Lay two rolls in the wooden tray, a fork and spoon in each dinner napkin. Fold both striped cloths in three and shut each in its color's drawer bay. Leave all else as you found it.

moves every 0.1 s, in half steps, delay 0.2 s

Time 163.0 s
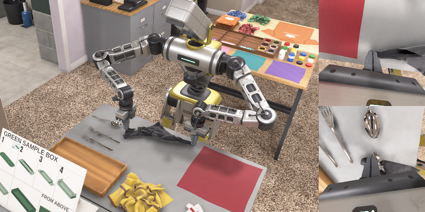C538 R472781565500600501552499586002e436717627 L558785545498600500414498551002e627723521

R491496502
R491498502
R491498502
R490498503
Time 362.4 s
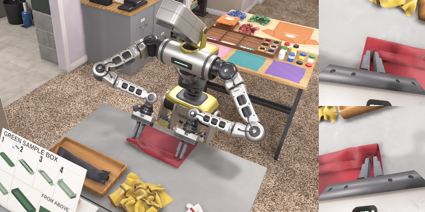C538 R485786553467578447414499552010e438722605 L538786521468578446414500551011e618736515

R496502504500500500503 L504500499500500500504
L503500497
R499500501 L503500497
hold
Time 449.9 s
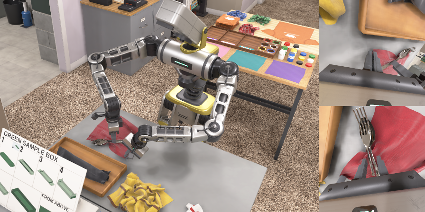C538 R458786547500600501478499598028e433714611 L476787521461589524424455546003e570733511

R500506500
hold
hold
R500500500499500499490
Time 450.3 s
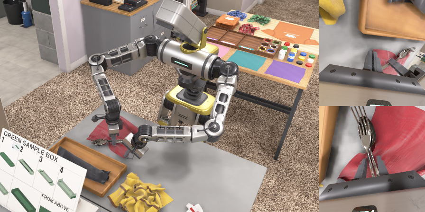C538 R458788547500600501478499598028e433715611 L476787521461589524424455546003e570733511

hold
R500500500500500500500
hold
hold
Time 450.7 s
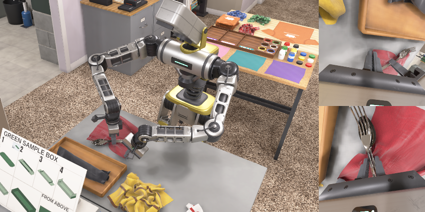C538 R458788547500600500478500598018e433715612 L476787521461589524424455546003e570733511

R500500500500500500491
hold
R500500500500500500491
hold
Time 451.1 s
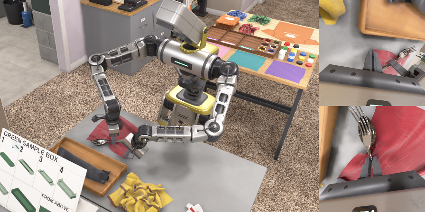C538 R458788547500600501478499598009e433715612 L476787521461589524424455546003e570733511

hold
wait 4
R500496500
R500490500
R500484500
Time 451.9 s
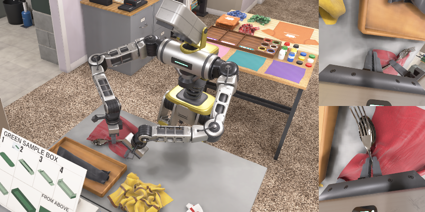C538 R458788547500600501478499598007e433715612 L476787521461589524424455546003e570733511

R500480500
R500478500
R500478500
R500482500
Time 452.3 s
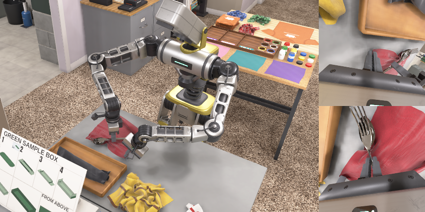C538 R458784547500600501478499598007e432713612 L476787521461589524424455546003e570733511

R500488500
R500494500
hold
hold
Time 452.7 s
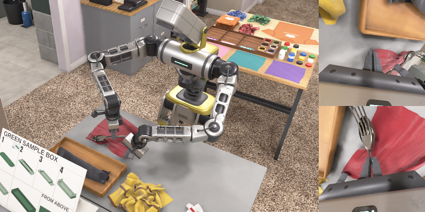C538 R458781547500600501478499598007e432712612 L476787521461589524424455546003e570733511

R491494508500496500500 L500500500499500499500
R483490516500490500500e490482521
R472484526500486500500e486482532 L500500500497500497500
R464482534500482500500e486486541 L501502499497500494500
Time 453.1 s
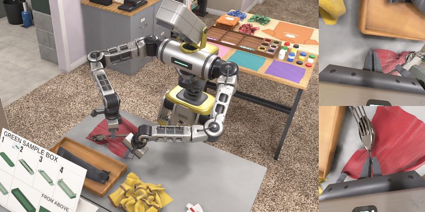C538 R456780549500600500474500597007e431710614 L476787521462589523423455546003e569733511

R458486540500478500500 L500500500497500494500
R458492540501478501500 L500500500496500493500
R458498540501476501500 L500500500496500493500
R458500540500474500500 L500500500495500491500
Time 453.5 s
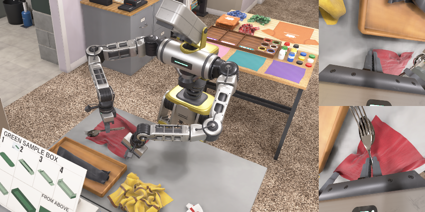C538 R448777557500600500460500592007e428708624 L476787521466592521421460547003e567732511

R459500541500474500500 L500500500495500491500
R459500541500474500500 L500500500493500490500
R458500540500474500500 L500502500493500490500
R458502540500474500500 L500502500493500487500
